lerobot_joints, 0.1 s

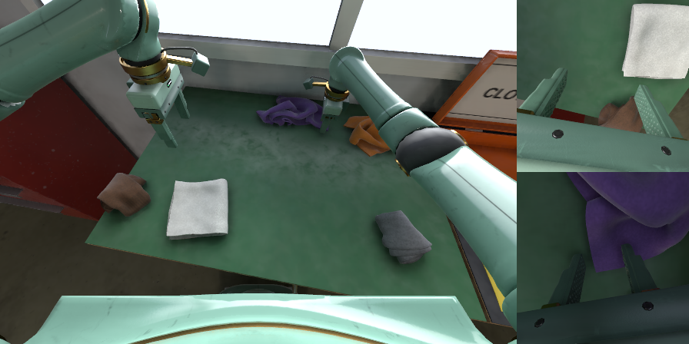R joints 75 14 -46 46 81 -113 -20, 667 -228 819, 6 -2 -100, 97 -24 7, 44. L joints 94 41 -72 108 138 -132 20, 481 181 981, 0 0 -100, -100 9 0, 81. Torso joints 259. Base. Head 0 57. Camera 170 0 1279, 54 0 -84, 0 -100 0
{"right_j1.pos": 74.9, "right_j2.pos": 14.5, "right_j3.pos": -45.9, "right_j4.pos": 46.1, "right_j5.pos": 81.2, "right_j6.pos": -112.8, "right_j7.pos": -20.0, "right_grip.pos": 40, "left_j1.pos": 94.4, "left_j2.pos": 40.9, "left_j3.pos": -71.6, "left_j4.pos": 108.4, "left_j5.pos": 137.8, "left_j6.pos": -132.3, "left_j7.pos": 20.0, "left_grip.pos": 73, "t1.pos": 258.7, "forward.pos": 0.0, "left.pos": 0.0, "turn_left.pos": 0.0, "pan.pos": 0.0, "tilt.pos": 57.2}

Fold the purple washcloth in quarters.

{"right_j1.pos": 74.5, "right_j2.pos": 14.3, "right_j3.pos": -46.1, "right_j4.pos": 45.6, "right_j5.pos": 80.4, "right_j6.pos": -111.5, "right_j7.pos": -20.8, "right_grip.pos": 41, "left_j1.pos": 94.3, "left_j2.pos": 40.9, "left_j3.pos": -71.6, "left_j4.pos": 108.4, "left_j5.pos": 137.8, "left_j6.pos": -132.3, "left_j7.pos": 19.9, "left_grip.pos": 73, "t1.pos": 258.7, "forward.pos": 0.2, "left.pos": -0.3, "turn_left.pos": 0.0, "pan.pos": 0.2, "tilt.pos": 57.1}
